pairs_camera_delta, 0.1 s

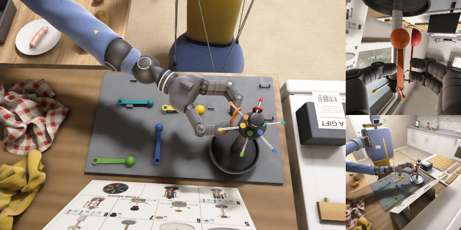R 149 11 575, 83 50 -23, 55 -78 30, 24, tips 0 -24 159, 15 22 160, -15 22 160. Base. Camera 1555, -5 -38 -92

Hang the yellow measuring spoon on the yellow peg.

position x=-3 y=-5 z=+3 grip=+1 thumb thumb_x=+0 thumb_y=+0 thumb_z=+0 index index_x=+0 index_y=+0 index_z=+0 middle middle_x=+0 middle_y=+0 middle_z=+0 | base forward=+0 left=+0 turn_left=+0.0
